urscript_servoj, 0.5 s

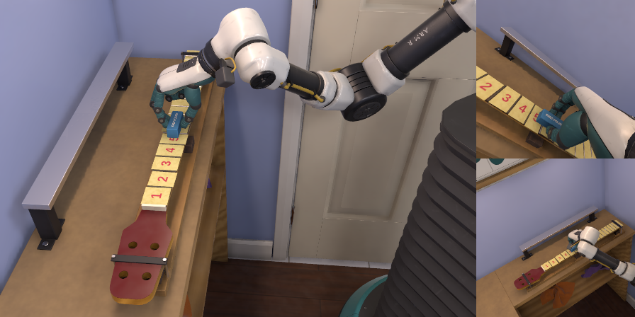R joints 26 25 104 0 -88 33, 541 -422 65, 13 -8 -99, 81 -56 15, 17, tips 15 30 124, 23 62 125, 7 62 125, -10 43 56, -22 42 51. Torso joints 317. Base. Camera 800 279 617, -37 -65 -66, -87 50 0
servoj([0.4576, 0.4339, 1.8084, 0.0015, -1.5333, 0.5770])
rq_move(210)
set_thumb([0.015, 0.030, 0.124])
set_index([0.023, 0.062, 0.125])
set_middle([0.007, 0.062, 0.125])
set_ring([-0.010, 0.043, 0.056])
set_little([-0.022, 0.042, 0.051])
set_torso([0.317])
set_base([0.000, 0.000, 0.0000])

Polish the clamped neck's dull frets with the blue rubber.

servoj([0.4873, 0.4367, 1.7508, 0.0125, -1.5114, 0.5646])
rq_move(250)
set_thumb([0.017, 0.049, 0.117])
set_index([0.022, 0.053, 0.122])
set_middle([0.006, 0.053, 0.121])
set_little([-0.022, 0.042, 0.050])
set_base([0.000, 0.000, 0.0004])
